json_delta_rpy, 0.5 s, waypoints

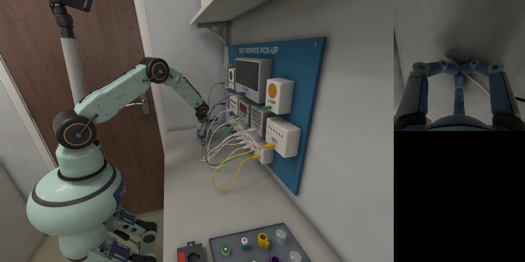R 511 394 3, 11 35 -93, -28 -89 -36, 6, tips 0 -11 130, 9 5 132, -10 5 132. Base. Camera 319 -661 539, 12 90 -42, 98 -17 -9

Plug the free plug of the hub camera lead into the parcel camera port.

{"arm": {"position": {"x": -51.1, "y": 44.6, "z": 22.7}, "rotation": {"roll": 10.0, "pitch": -2.8, "yaw": -0.3}, "grip": 0.00, "thumb": {"thumb_x": 0.0, "thumb_y": 1.0, "thumb_z": 1.1}, "index": {"index_x": -2.8, "index_y": -1.3, "index_z": -1.7}, "middle": {"middle_x": 4.3, "middle_y": -1.5, "middle_z": -2.6}}, "base": {"forward": 0.0, "left": -0.1, "turn_left": 0.0}}
